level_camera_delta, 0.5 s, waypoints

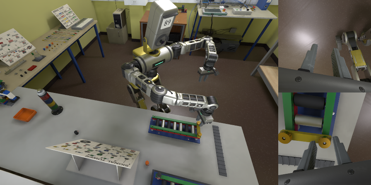R 372 787 429, 0 100 0, -12 0 99, 34. L 489 738 783, 0 100 0, -99 0 -17, 30. Base. Camera 1665, -3 74 67, 100 4 0

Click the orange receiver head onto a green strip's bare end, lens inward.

R417469447500500500500 L500500500 B500500500
